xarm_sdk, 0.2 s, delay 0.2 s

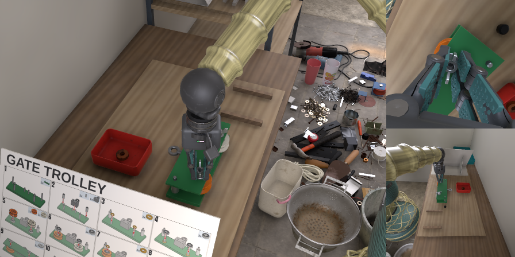R 587 140 98, 0 0 -100, 87 49 0, 15. Camera 287 699 875, 35 -61 -72, -86 -50 1
arm.set_servo_cartesian([586.9, 139.9, 98.1, -180.0, -0.2, 119.2])
arm.set_gripper_position(112)

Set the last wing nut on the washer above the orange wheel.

arm.set_servo_cartesian([587.1, 139.8, 100.9, -179.9, 0.1, 108.1])
arm.set_gripper_position(1)
